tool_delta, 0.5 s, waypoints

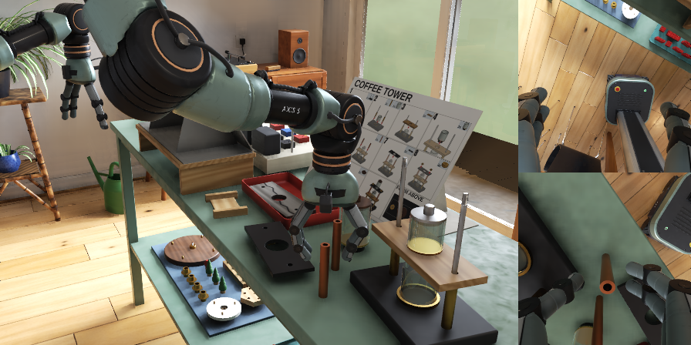R 111 436 778, -1 100 0, -99 -1 16, 49, tips 0 -34 145, 12 33 147, -12 33 147. L -426 332 1253, 0 100 0, 77 0 -64, 126, tips 0 75 145, 12 -74 147, -12 -74 147. Base. Camera 525, 0 36 93, 100 0 0

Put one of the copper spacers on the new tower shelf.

R501501519500500500501t500500500i500500500m500500500 L500500500 B500500500
